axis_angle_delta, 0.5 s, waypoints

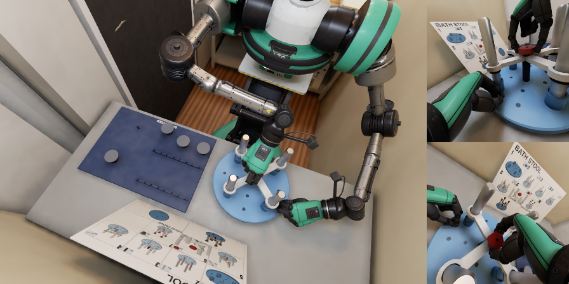R 440 83 131, -1 2 -100, 99 -14 -2, 37, tips 15 20 124, 23 72 125, 6 72 124, -10 40 63, -21 39 57. L 472 203 38, -13 -55 -83, -74 61 -29, 0, tips 16 -45 123, 23 -51 125, 6 -48 123, -10 -43 56, -22 -42 51. Base. Camera 715 36 804, -42 -17 -89, -43 90 2

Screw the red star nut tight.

right position: 0.1 0.1 0.1; rotation: -0.01 0.03 -1.00 19.5; gripper: 2.0; thumb: 0.4 2.9 -0.9; index: -0.1 -1.5 -0.3; middle: -0.1 -1.4 -0.4; ring: 0.0 0.0 -0.5; little: 0.0 0.1 -0.4
left position: -0.1 0.0 -0.7; rotation: 0.34 0.94 -0.05 0.6; thumb: 0.2 -1.6 -0.7; index: -0.2 0.9 -0.4; middle: -0.1 0.6 -0.2; ring: 0.0 0.0 0.0; little: 0.0 0.0 0.0
base: 0.0 0.0 0.0
